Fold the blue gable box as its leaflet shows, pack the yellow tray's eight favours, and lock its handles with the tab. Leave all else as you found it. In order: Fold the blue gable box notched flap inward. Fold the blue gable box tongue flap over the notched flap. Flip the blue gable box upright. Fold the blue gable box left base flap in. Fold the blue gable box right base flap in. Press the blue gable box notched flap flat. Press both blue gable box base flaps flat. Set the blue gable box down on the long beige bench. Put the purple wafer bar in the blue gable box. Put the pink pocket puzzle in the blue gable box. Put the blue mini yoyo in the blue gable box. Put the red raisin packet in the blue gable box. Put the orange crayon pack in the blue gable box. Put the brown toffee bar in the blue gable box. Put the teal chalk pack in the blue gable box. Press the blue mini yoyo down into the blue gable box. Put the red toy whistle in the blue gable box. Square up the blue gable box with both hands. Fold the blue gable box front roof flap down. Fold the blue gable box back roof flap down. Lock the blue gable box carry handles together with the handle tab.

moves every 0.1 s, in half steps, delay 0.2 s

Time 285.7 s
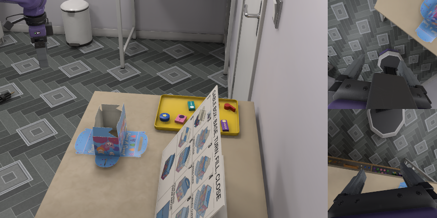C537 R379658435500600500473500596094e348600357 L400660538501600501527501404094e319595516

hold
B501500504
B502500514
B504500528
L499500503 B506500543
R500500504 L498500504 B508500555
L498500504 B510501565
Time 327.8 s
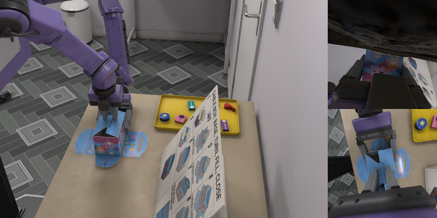C537 R460685490502597525600500493022e424572429 L458702494492535407600500492083e445612587

hold
hold
hold
hold
hold
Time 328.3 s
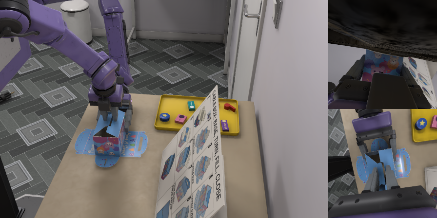C537 R460685490502597525600500493022e424572429 L458702494492535407600500492083e445612587

hold
hold
hold
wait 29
R500498500500500500504
R498490501
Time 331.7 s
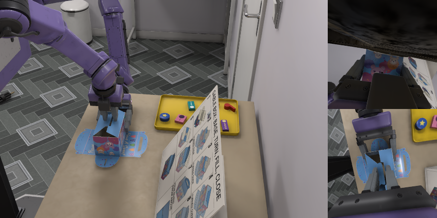C537 R460685490502597525600500493022e424572429 L458702494492535407600500492083e445612587

R497482499500500500504
R496474500
R496472500500500500518
R496472500
R496472500500500500518
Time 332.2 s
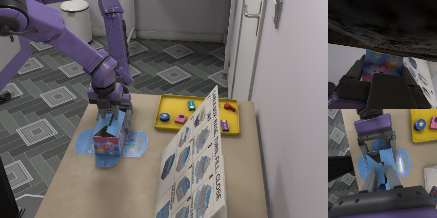C537 R459683490502597526600499493044e422570428 L458702494492535407600500492083e445612587

R498472501
R498470501500500500518
R497472499
R497474499
R497482499
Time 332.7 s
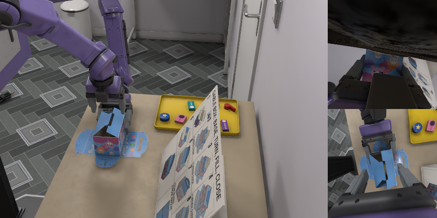C537 R459677490503597525600499493084e419567427 L458702494492535407600500492083e445612587

hold
hold
R500498500
hold
hold
R498492475514500500504
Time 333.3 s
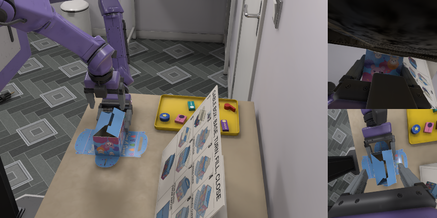C537 R458674490502597525600499493084e418566426 L458702494492535407600500492083e445612587

R497484450528500499507
R495476425538500497500e470536337
R494474416543500497503
R493472414545500496500
R494472419543500497500
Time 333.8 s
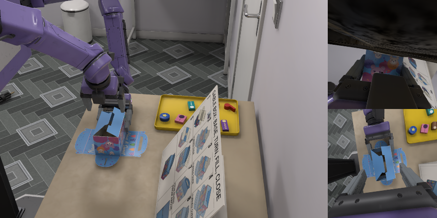C537 R458671480504591542600500493094e414570406 L458702494492535407600500492083e445612587

R494480430543500497500
R493490443541502498500
R493496452543502497500 L500494500
R495498454543502497500 L500488500
R496498455543502497500 L500482500
